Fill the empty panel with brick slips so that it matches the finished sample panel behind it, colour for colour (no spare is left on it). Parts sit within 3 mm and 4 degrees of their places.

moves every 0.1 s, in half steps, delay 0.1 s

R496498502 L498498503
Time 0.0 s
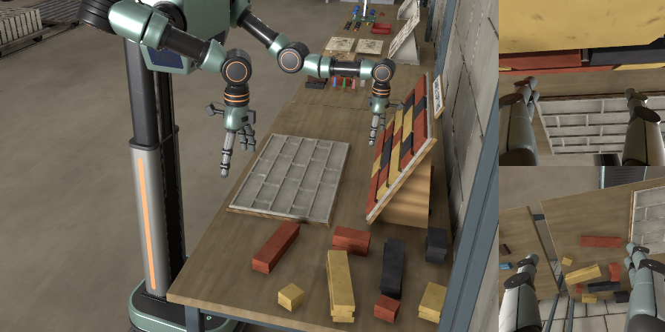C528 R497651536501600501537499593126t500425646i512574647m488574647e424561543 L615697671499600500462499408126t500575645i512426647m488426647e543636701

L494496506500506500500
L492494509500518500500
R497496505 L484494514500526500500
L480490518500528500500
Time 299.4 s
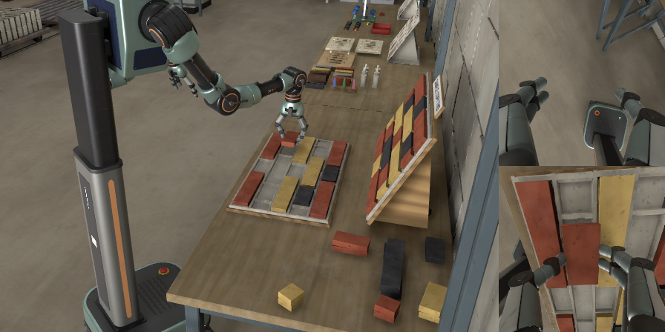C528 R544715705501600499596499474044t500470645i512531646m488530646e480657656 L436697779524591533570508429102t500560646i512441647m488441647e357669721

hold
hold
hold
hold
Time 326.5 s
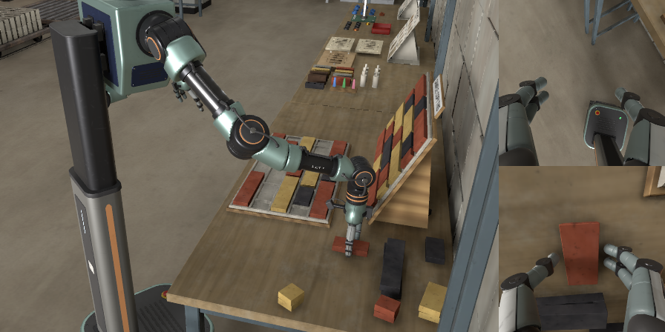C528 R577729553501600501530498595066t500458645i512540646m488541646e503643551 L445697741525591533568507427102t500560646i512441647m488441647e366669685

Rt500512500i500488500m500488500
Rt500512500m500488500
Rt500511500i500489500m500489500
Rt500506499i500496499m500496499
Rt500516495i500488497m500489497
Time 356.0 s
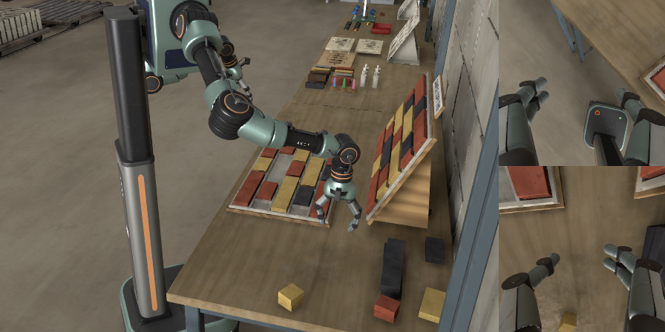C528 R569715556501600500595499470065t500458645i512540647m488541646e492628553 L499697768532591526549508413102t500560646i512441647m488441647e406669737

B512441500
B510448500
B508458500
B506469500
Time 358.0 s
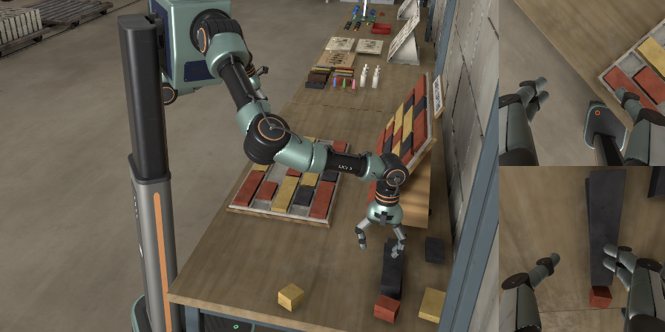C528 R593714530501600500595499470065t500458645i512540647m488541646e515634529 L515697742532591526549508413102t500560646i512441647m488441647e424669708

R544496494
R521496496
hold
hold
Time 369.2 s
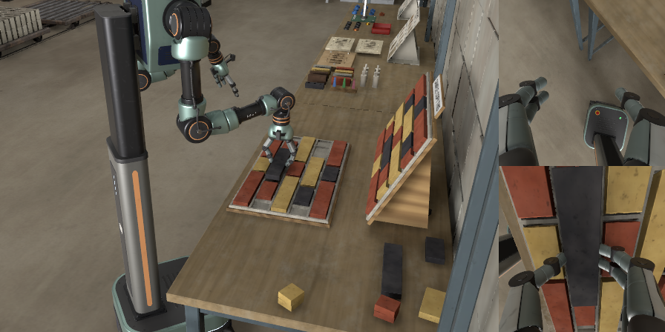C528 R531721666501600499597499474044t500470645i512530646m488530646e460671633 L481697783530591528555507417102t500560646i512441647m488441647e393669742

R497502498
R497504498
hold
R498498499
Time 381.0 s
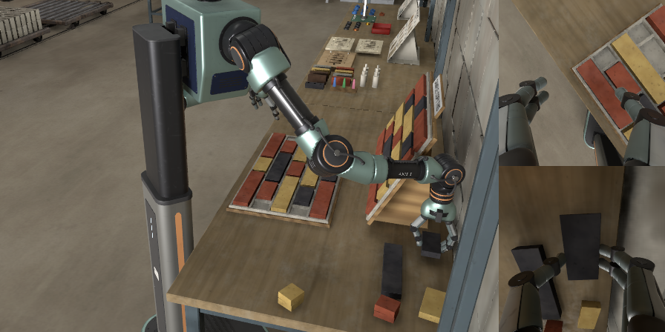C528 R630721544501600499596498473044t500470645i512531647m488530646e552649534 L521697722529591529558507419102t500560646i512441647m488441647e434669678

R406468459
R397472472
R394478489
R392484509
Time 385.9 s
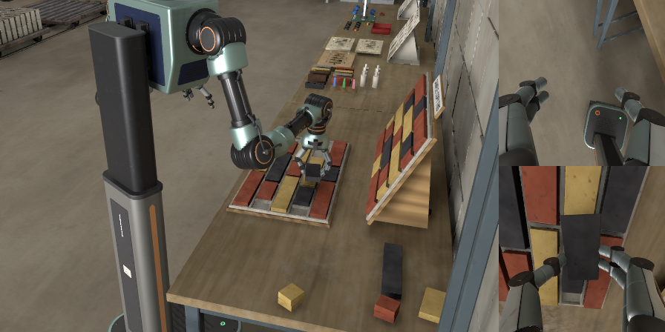C528 R558714637500600500599500489043t500470645i512530647m488530646e507667578 L454697746519591536579507439102t500560646i512441647m488441647e384669679

R524498599501508498500
R522498598498508499500
R521500600501510498500
R519498599501510498500
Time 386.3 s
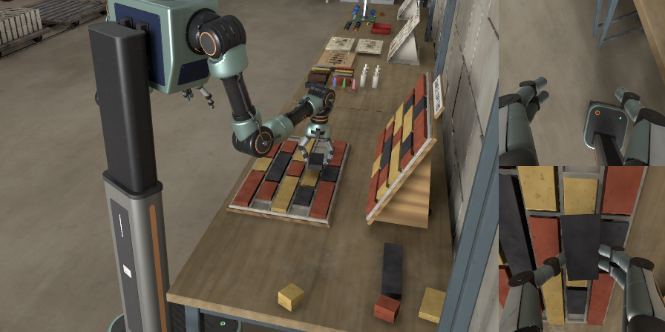C528 R563714658501600499599499483043t500470645i512530647m488530646e507668603 L454697746519591536579507439102t500560646i512441647m488441647e384669679

R519496599501508498500
R523494601501508498500t500527491i500478493
R523498596501508498500
R520504582
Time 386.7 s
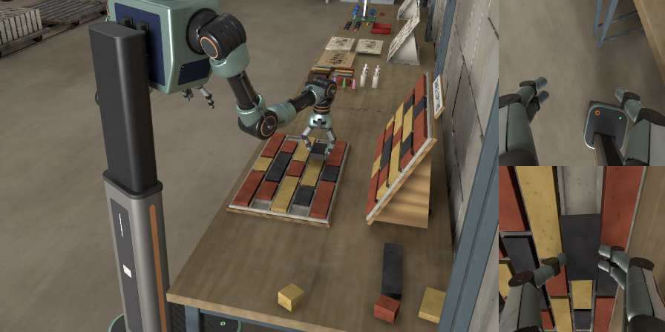C528 R568715679501600499597499476043t500470645i512530647m488530646e512662623 L454697746519591536579507439102t500560646i512441647m488441647e384669679

R516514562501502498500
R509522536
R503526514
R499518502
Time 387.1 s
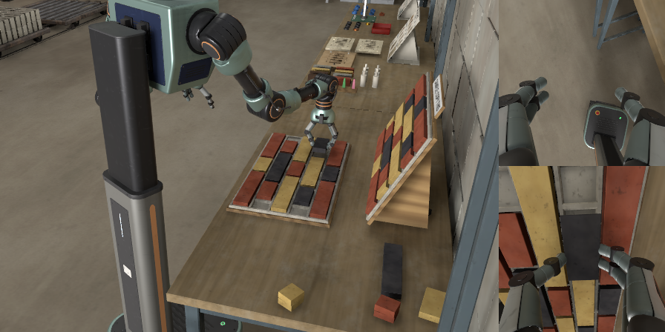C528 R571718694501600499597498474043t500470645i512530647m488530646e517653635 L454697746519591536579507439102t500560646i512441647m488441647e384669678

hold
hold
hold
hold
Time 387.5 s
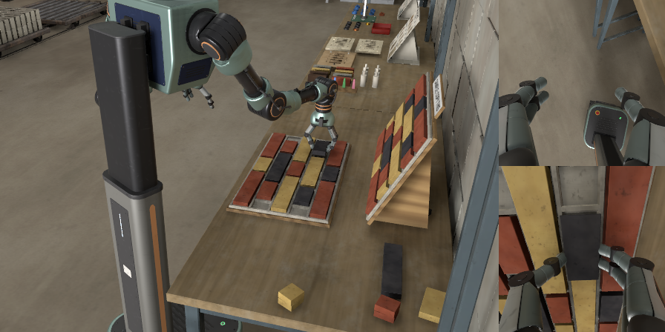C528 R571720694502600499597498474043t500470645i512530647m488530646e518653635 L454697746519591536579507439102t500560646i512441647m488441647e384669679

hold
R500496496
hold
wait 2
R500498500
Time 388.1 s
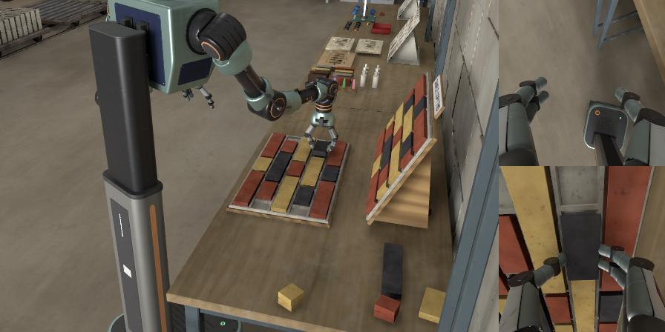C528 R572720694502600499597498474043t500470645i512530647m488530646e518653635 L454697746519591536579507439102t500560646i512441647m488441647e384669679

R501500503
R501502503
R500502500
R498502499
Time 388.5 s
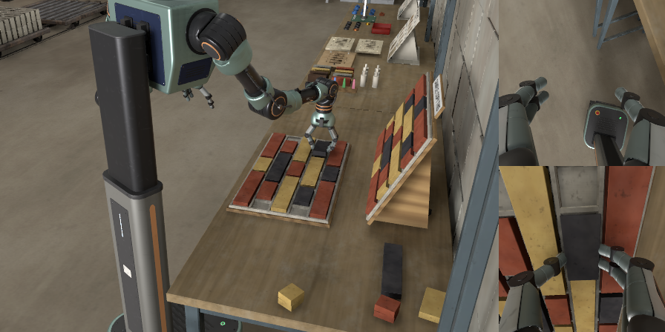C528 R572721694502600499597498474043t500470645i512530647m488530646e518652635 L454697746519591536579507439102t500560646i512441647m488441647e384669679

hold
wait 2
Rt500514497i500489498m500489498
Rt500501500i500499500m500499500
Rt500499500i500502500m500501500
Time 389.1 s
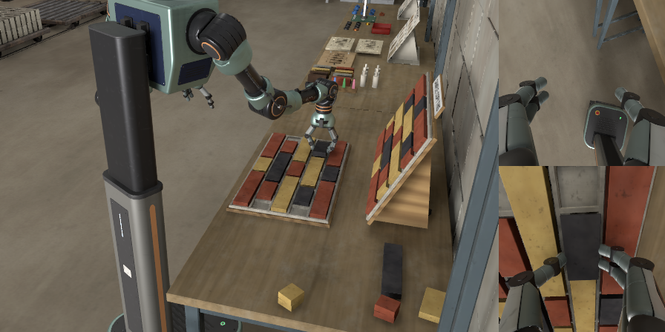C528 R572722694502600499597498474043t500470645i512530647m488530646e518652635 L454697746519591536579507439102t500560646i512441647m488441647e384669679

Rt500498500i500503500m500503500
Rt500497500i500503500m500504500
Rt500493500i500507500m500507500
hold
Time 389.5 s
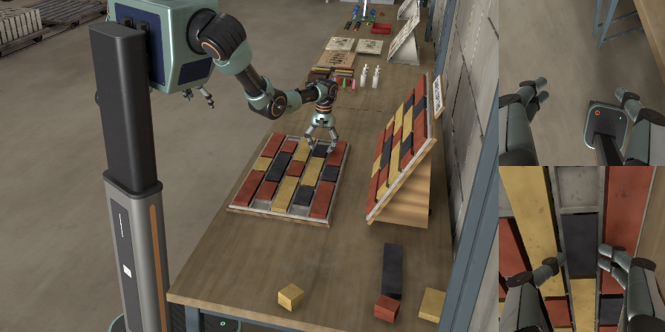C528 R572722695502600499597498474048t500467645i512533647m488532646e518652635 L454697746519591536579507439102t500560646i512441647m488441647e384669679

hold
hold
hold
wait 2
R499484497t500497500i500502499m500502500
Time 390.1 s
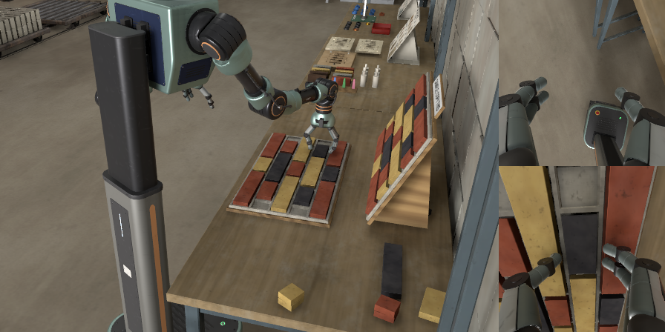C528 R572722694502600499597498474061t500461645i512539647m488539646e518652635 L454697746519591536579507439102t500560646i512441647m488441647e384669679

R500470493i500502499
R496460479500498500500i500502500
R493462458
R493474430500498500500
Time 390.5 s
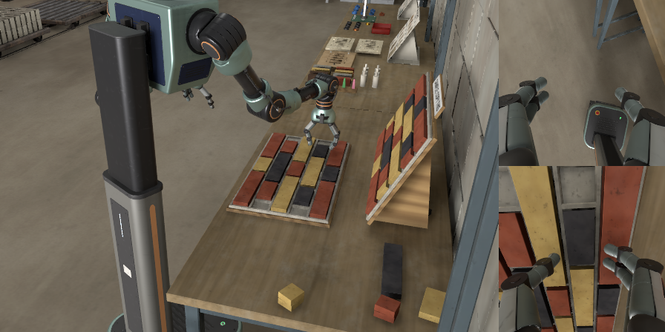C528 R572717693502600499597498475065t500458645i512541646m488540646e517654634 L454697746519591536579507439102t500560646i512441647m488441647e384669679

R492490406500496500500
R489500395499494502500
R486500393499492502500
R488498394499492502500
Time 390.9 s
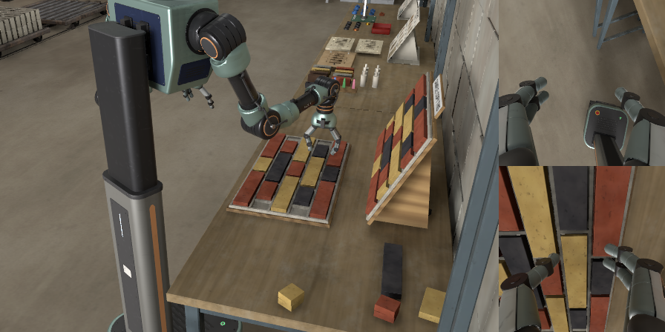C528 R570714673502600499598498478066t500458645i512541647m488540646e513662620 L454697746519591536579507439102t500560646i512441647m488441647e384669679

R489498395500494500500
R490498393500494500500
R490498393499492502500
R489498395499492502500
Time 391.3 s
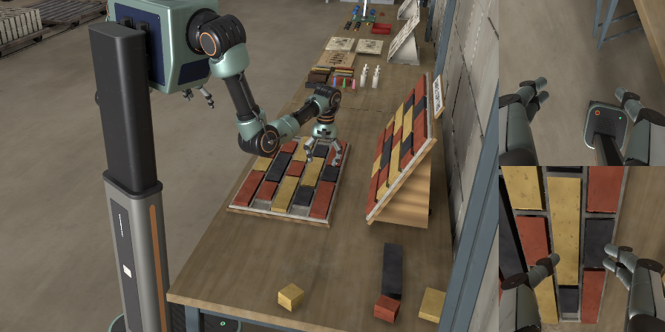C528 R568713651502600500599498483066t500458645i512541647m488540646e511667598 L454697746519591536579507439102t500560646i512441647m488441647e384669679

R488498397500494500500
R488498408500494500500
R491498427500494500500
R492498444499494502500
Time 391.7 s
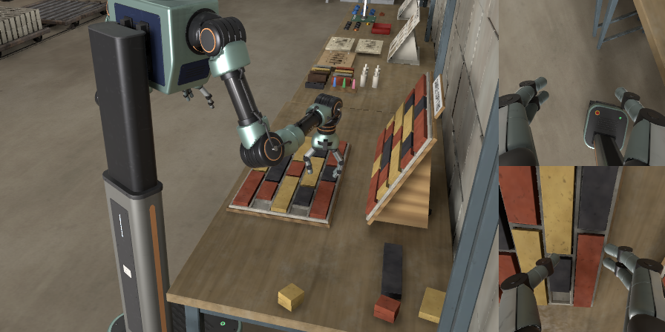C528 R566713631502600500599498488066t500458645i512541647m488540646e513664573 L454697746519591536579507439102t500560646i512441647m488441647e384669679

R495498462499494502500
R496498479
hold
hold
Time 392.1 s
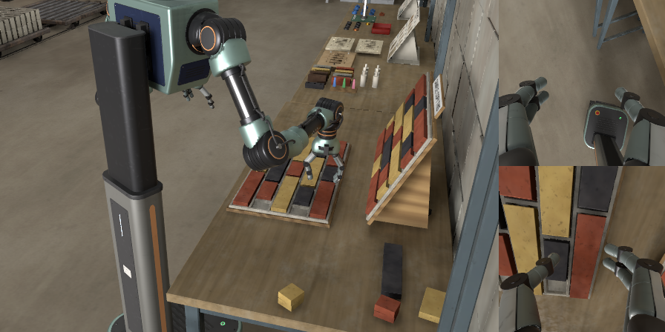C528 R565713624501600499600499491066t500458645i512541647m488540646e515658562 L454697746519591536579507439102t500560646i512441647m488441647e384669679

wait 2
B500500499
B500498492
B501495479
B502490464
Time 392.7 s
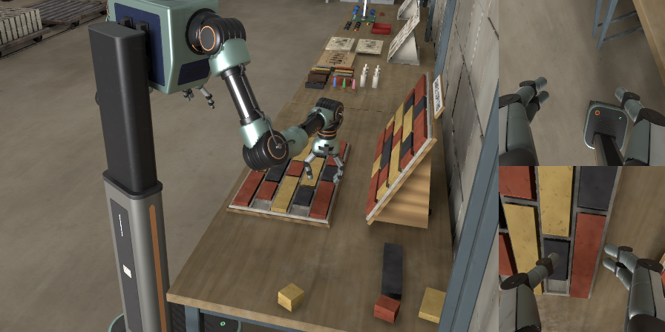C528 R565713623501600499600499491066t500458645i512541647m488540646e515658561 L455697746520591536579507439102t500560646i512441647m488441647e385669679

B502487451
B502484439
B502482430
B503480425
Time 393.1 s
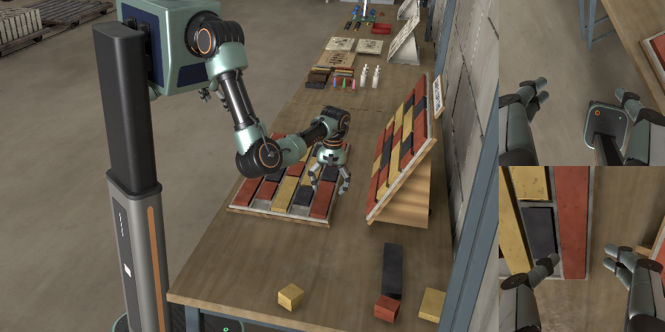C528 R567713602501600499597499478066t500458645i512541647m488540646e510658548 L474697739524591533570507429102t500560646i512441647m488441647e396669682

B503480424
B502481427
B502483435
B502485443
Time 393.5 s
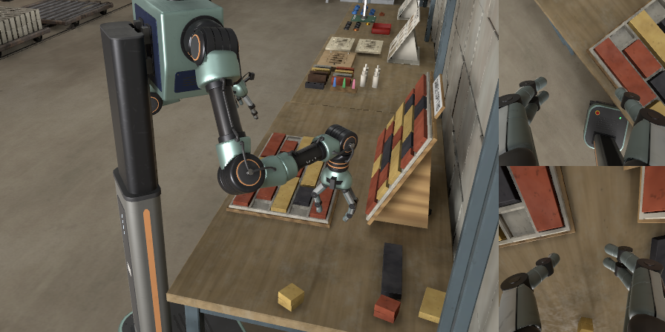C528 R566713572501600499591499460066t500458645i512541647m488540646e497658527 L501697724530591528555508417102t500560646i512441647m488441647e415669683

B502488455
R498498503 B501492470
B500497485
hold
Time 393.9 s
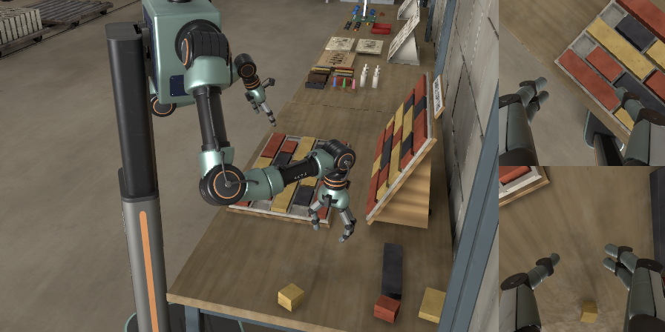C528 R561713548501600499584499446066t500458645i512541647m488540646e488658516 L519697708534591523542508410102t500560646i512441647m488441647e427669681

hold
hold
hold
hold
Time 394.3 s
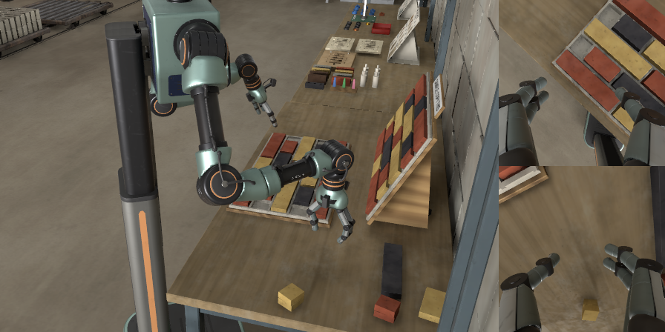C528 R560713547501600499583499445066t500458645i512541647m488540646e487658516 L521697708534591523541507409102t500560646i512441647m488441647e428669681

hold
hold
hold
R505498491
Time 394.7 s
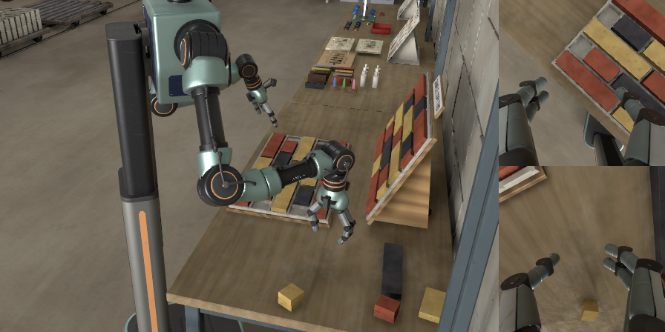C528 R560714547501600499583499445066t500458645i512541647m488540646e487658516 L521697707534591523541507409102t500560646i512441647m488441647e428669681

R515498476
R523498458
R526498446
R532498428
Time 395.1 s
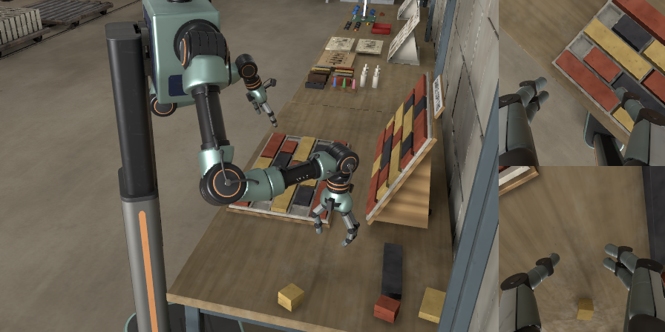C528 R563713542501600499583499445066t500458645i512541647m488540646e489656513 L521697707534591523541507409102t500560646i512441647m488441647e428669681

R536498414
R539500406
R540500405
R543498407
